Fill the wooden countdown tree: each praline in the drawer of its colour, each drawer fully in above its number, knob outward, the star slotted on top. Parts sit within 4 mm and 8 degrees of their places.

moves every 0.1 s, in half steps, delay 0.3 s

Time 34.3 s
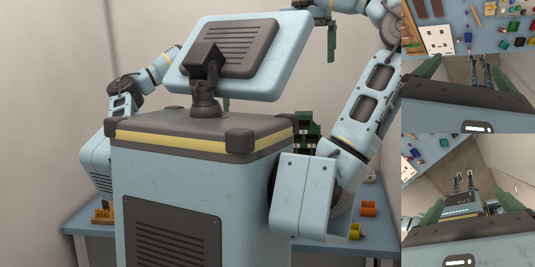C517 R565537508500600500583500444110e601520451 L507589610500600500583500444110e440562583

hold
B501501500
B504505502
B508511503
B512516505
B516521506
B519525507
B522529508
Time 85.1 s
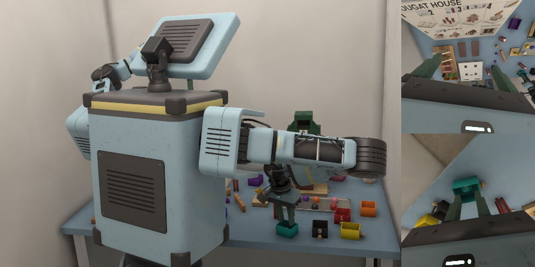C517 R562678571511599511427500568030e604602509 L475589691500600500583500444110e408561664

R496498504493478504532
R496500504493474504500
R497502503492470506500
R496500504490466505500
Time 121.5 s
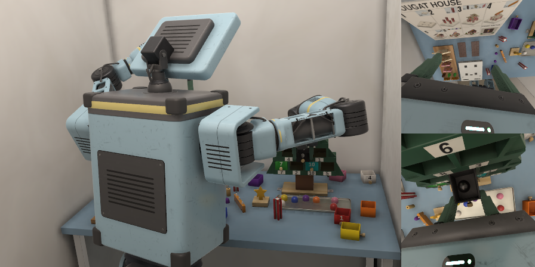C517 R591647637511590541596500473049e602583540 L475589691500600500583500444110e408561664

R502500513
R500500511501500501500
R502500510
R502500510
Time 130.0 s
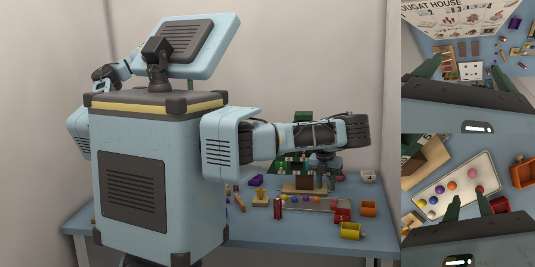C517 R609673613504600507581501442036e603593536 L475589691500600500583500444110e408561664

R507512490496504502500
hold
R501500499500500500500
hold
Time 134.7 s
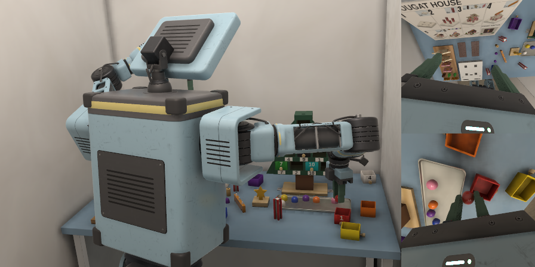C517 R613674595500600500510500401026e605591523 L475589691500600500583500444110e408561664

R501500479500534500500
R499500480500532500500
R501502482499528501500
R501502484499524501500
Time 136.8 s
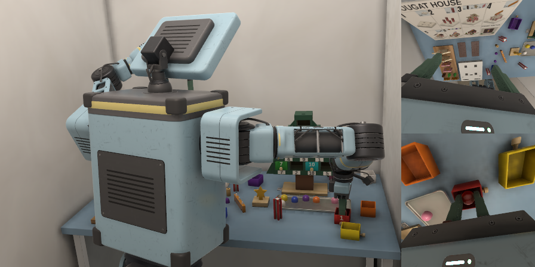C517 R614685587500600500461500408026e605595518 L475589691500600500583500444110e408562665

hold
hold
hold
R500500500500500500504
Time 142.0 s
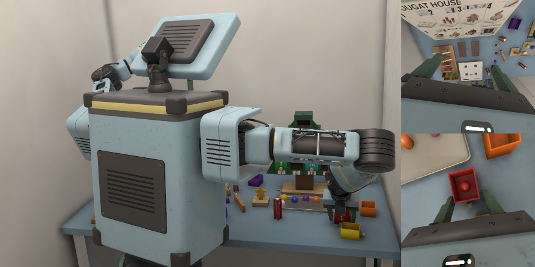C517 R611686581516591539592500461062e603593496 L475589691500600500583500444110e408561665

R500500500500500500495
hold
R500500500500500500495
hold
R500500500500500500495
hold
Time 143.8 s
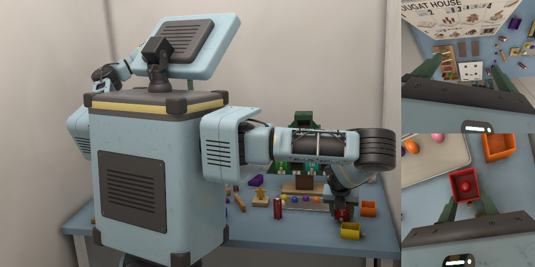C517 R612679582517591539592500461049e603591493 L475589691500600500583500444110e408561665

R486446561500494500500
R482450574500492500500e510478562
R477452580500492500500
R474450580501492499500
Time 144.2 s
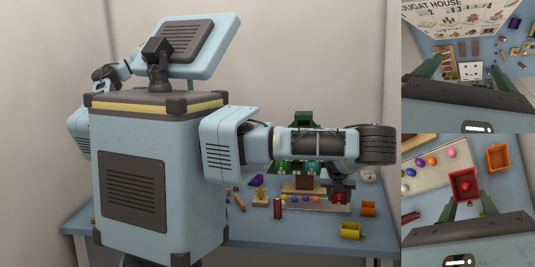C517 R610666590516591539593500463049e604588498 L475589691500600500583500444110e408561665

R472452573501492499500
R478450570501494499500
R482454563501494501500
R492468558
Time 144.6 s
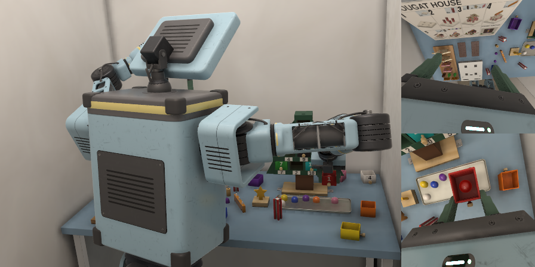C517 R605656607514590540595500469049e605583512 L475589691500600500583500444110e408561664

R500480555500498500500e496484554
R506494549
R510500542
R508498532
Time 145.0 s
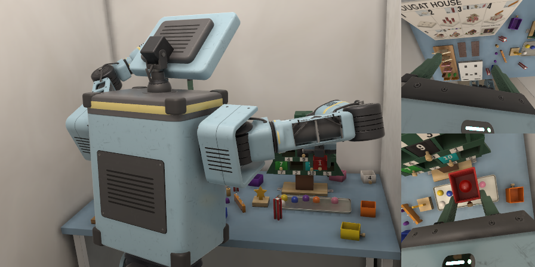C517 R602647620512590541596500472049e605580524 L475589691500600500583500444110e408561664

R505500521
R503502511
hold
hold
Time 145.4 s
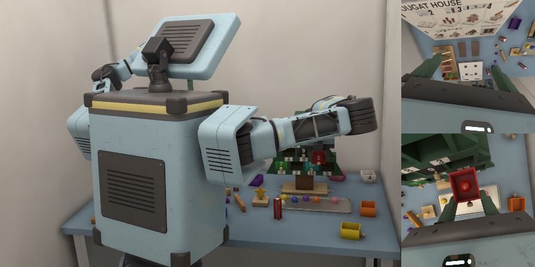C517 R604647628512590541596500472049e604579531 L475589691500600500583500444110e408562665

hold
hold
R502498504
R503496508
R505496510
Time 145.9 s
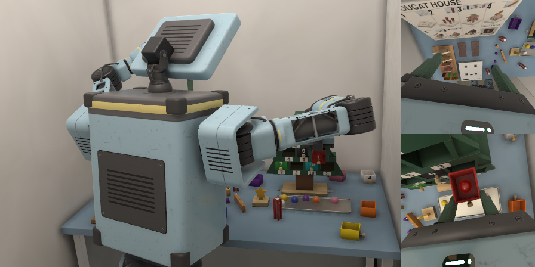C517 R604647629512590541596500472049e604580532 L475589691500600500583500444110e408562665

R505498510
R503500508
R503500508
R502498510
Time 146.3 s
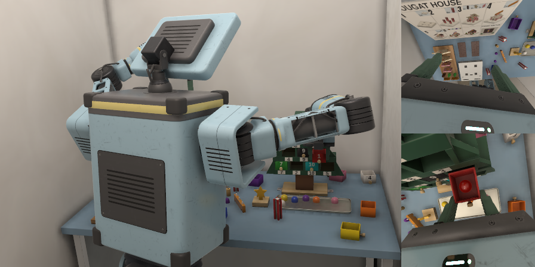C517 R605646631512590541596500472049e603580533 L475589691500600500583500444110e408562665

R502498510
R503498511
R503498511
R503498511
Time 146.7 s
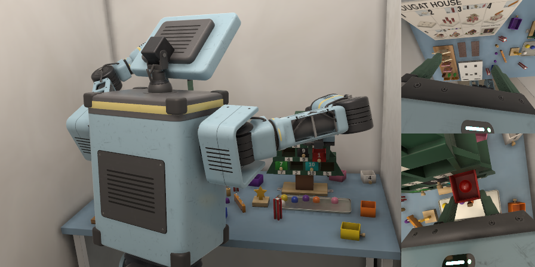C517 R606646633512591541596500472049e603580535 L475589691500600500583500444110e408562665

R503500511
R506500511
R503498511
R503498511
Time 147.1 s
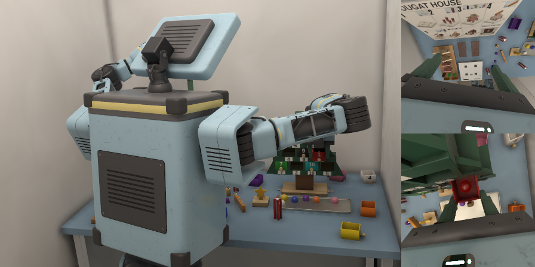C517 R606646636512590541596500472049e602580538 L475589691500600500583500444110e408562665

R503498511
R503498511
R503496511
R503496511
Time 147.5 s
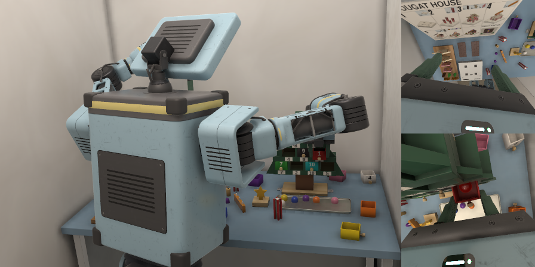C517 R607646638512591541596500472049e602580540 L475589691500600500583500444110e408562665

R505496510
R504496507503500500500
hold
hold
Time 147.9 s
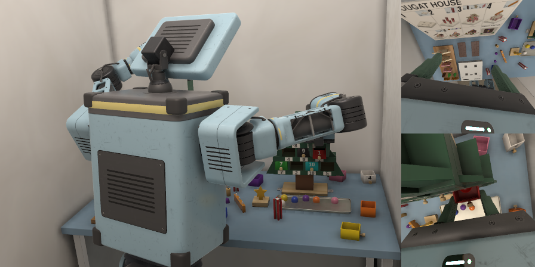C517 R608646640512591540596500472049e601581542 L475589691500600500583500444110e408562665

R500500500500500500500
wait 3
L500500500
hold
R503500500500500500514
R503502500500500500507
R500502500
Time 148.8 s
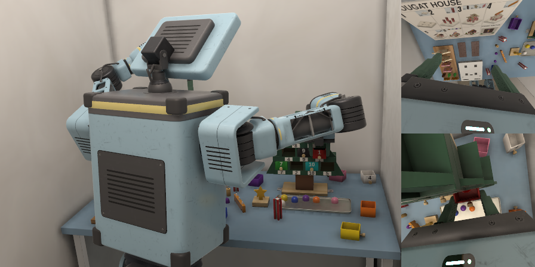C517 R608646640512591541596500473049e601581542 L475589691500600500583500444110e408562665

hold
R499500499501500501500
R498502493504500498500
R497504489507500498500
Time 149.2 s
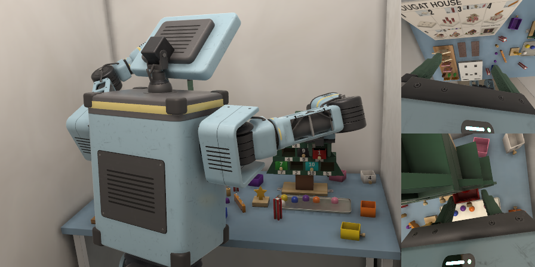C517 R608646640512591541596500472056e601581542 L475589691500600500583500444110e408562665

R497502486508500497500
R495502487508500497500
R495502490507500498500
R495502490507500498500
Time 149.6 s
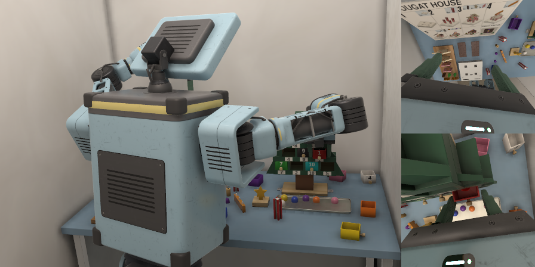C517 R607647639512589544596500473056e602581538 L475589691500600500583500444110e408562665

R497502489507500498500
R495500490507500498500
R498500493
hold
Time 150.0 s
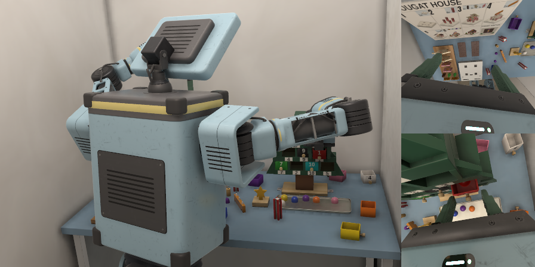C517 R607647636514586549596500472056e604582534 L475589691500600500583500444110e408562665

hold
hold
hold
R499498501
R499496501
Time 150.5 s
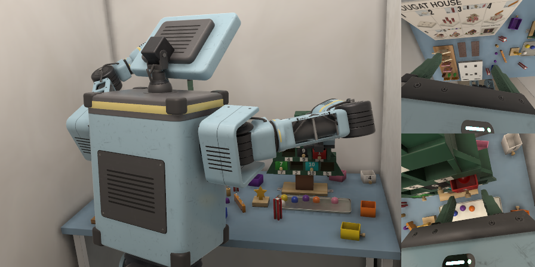C517 R606647635515585551596500472056e604582532 L475589691500600500583500444110e408562665

hold
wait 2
R500500500500500500495
hold
R500500500500500500495
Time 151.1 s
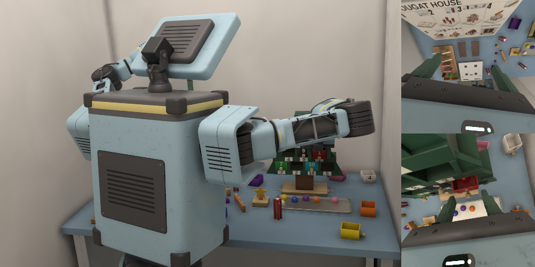C517 R606647635515585551596500472056e604582533 L475589691500600500583500444110e408562665

hold
R500500500500500500495
hold
R500500500500500500495
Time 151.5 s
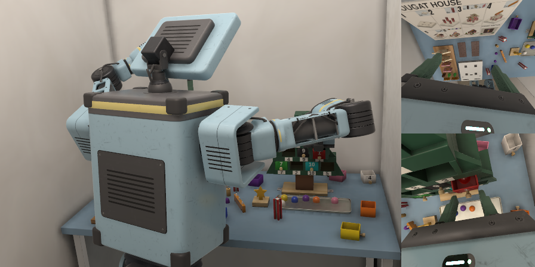C517 R606647635515585551596500472046e604582533 L475589691500600500583500444110e408562665

hold
R500500500500500500495
hold
R500500500500500500495
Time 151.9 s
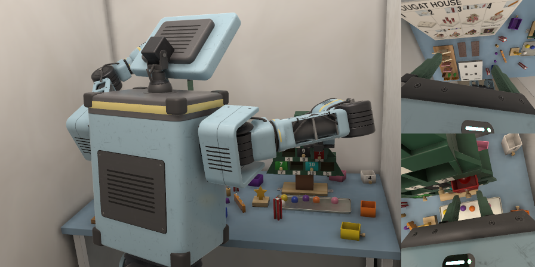C517 R606647635515585551596500472036e604582533 L475589691500600500583500444110e408562665

hold
R500500500500500500496
hold
hold
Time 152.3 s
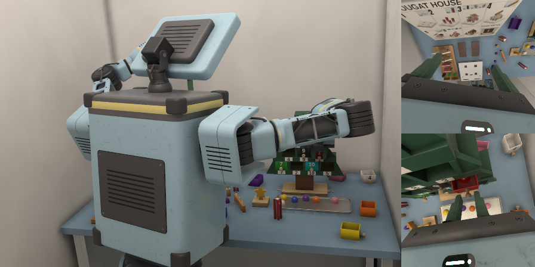C517 R606647635515585551596500472026e604582533 L475589691500600500583500444110e408562665

R502500504
R503500508
R502500510
R502500510
R503500511
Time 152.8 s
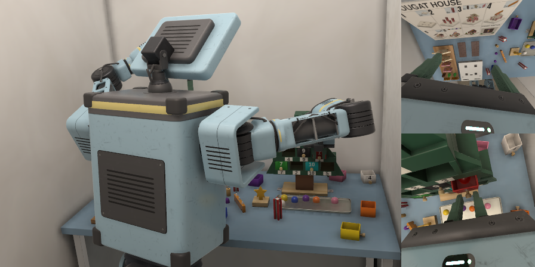C517 R606647636515585551596500472022e604582533 L475589691500600500583500444110e408562665

R503500511
R503498511
R503498511
R502498510
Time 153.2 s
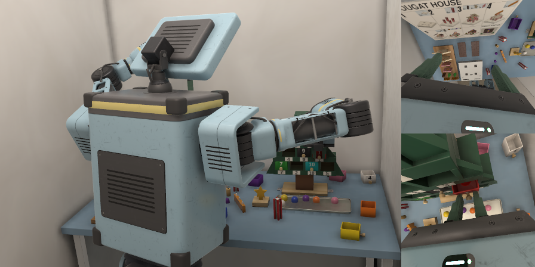C517 R607647638515585551596500472022e603582536 L475589691500600500583500444110e408562665

R503498508
R503500506
R502502504
R502500504
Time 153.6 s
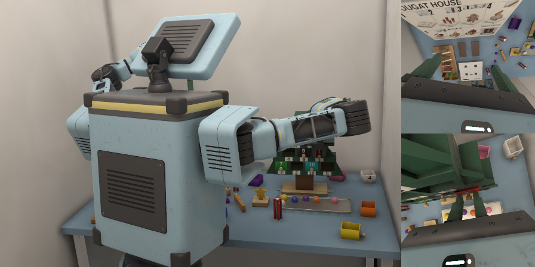C517 R607647641514585551596500473022e603582538 L475589691500600500583500444110e408562665

R502500504
R502502504
hold
R502500504
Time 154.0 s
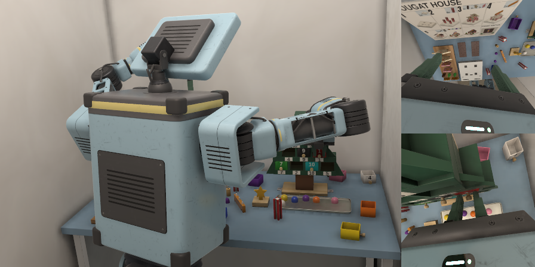C517 R608647641515585551596500472022e602583538 L475589691500600500583500444110e408562665

hold
R500500500
hold
hold
hold
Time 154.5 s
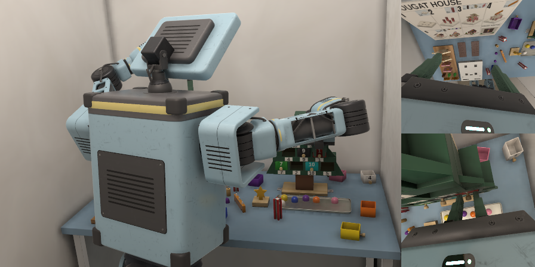C517 R608647642515585551596500472022e602583539 L475589691500600500583500444110e408562665

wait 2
R500500500500500500512
R497500489
R492500473500502500500
R485500458500504500500
R475504454499508501500
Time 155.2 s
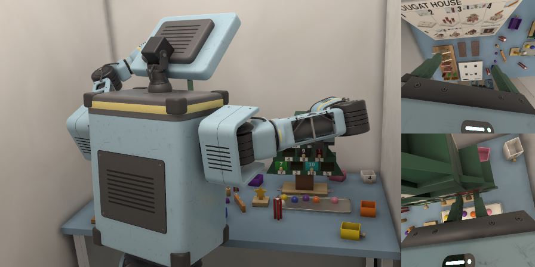C517 R608647641515585551596500473034e603583538 L475589691500600500583500444110e408562665

R464516469496518502500
R457530490494526503500
R450542500493530504500
R451544503492532503500
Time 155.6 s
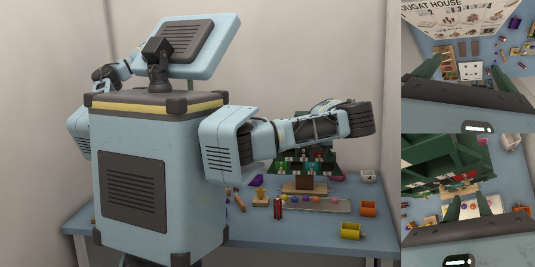C517 R603648633518585549594500465034e604582532 L475589691500600500583500444110e408561665

R450544500492534503500
R449544499493534504500
R448544500495534506500
R449542501495532506500
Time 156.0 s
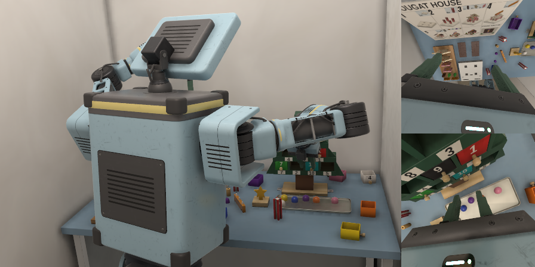C517 R592657633526588539583500444034e602585542 L475589691500600500583500444110e408562665

R451544503495532506500
R452542504495534506500
R456536506495532506500
R458532504495528506500e473516543
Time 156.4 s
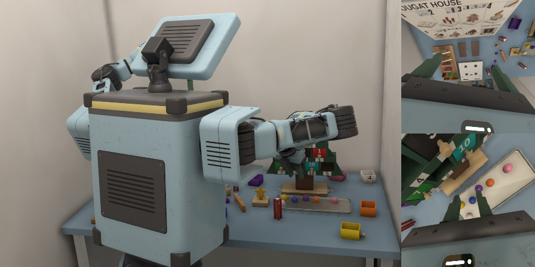C517 R581667633530591528567501426034e597591553 L475589691500600500583500444110e408561665

R463528504497522506500
R472524504499518504500
R479518502499514504500
R484512499497512503500
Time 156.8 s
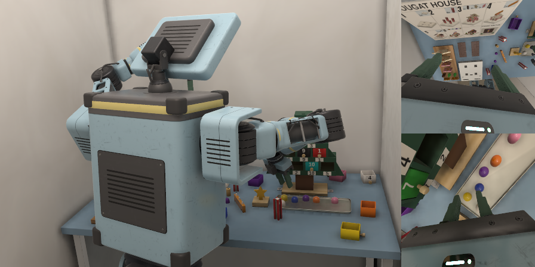C517 R572674634531593518549500413034e591595562 L475589691500600500583500444110e408562665

R490506499
R496502502500502500500
R500500500
hold
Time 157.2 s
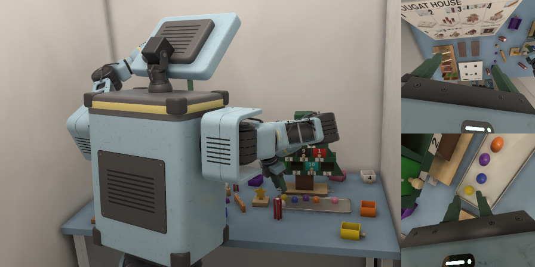C517 R569677635531594514542500409034e589598565 L475589691500600500583500444110e408562665

hold
R503502500500502500500
R504506498501506499500
R506508500501508499500
R506506500500508497500
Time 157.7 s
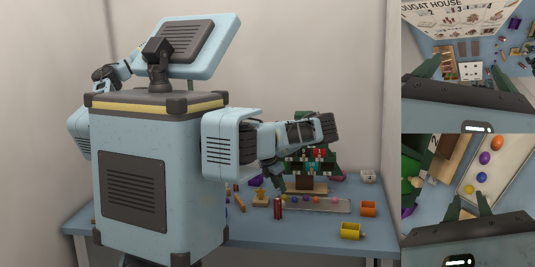C517 R569677635531594514541500409034e589598565 L475589691500600500583500444110e408562665

R507506501500508497500
R506508500501508499500
R506508500501508499500
R506510500501508499500
